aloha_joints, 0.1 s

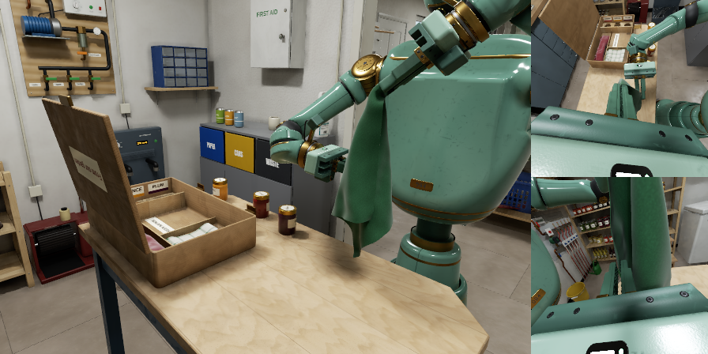R joints 47 35 -53 97 145 -64 -57, 425 -6 237, -16 98 -13, 99 16 0, 7. L joints 79 32 -44 109 119 -96 3, 468 41 418, 22 -72 -66, -95 -1 -31, 2. Torso joints 390. Base. Camera 1045 343 438, -65 -70 -30, -73 68 1
[1.373, 0.565, -0.767, 1.904, 2.081, -1.684, 0.048, 0.02, 0.820, 0.615, -0.928, 1.696, 2.537, -1.113, -1.001, 0.06, 0.390, 0.000, 0.000, 0.000]

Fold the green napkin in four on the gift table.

[1.373, 0.565, -0.767, 1.903, 2.082, -1.684, 0.047, 0.00, 0.800, 0.615, -0.925, 1.686, 2.539, -1.123, -1.021, 0.08, 0.390, 0.000, 0.000, 0.000]
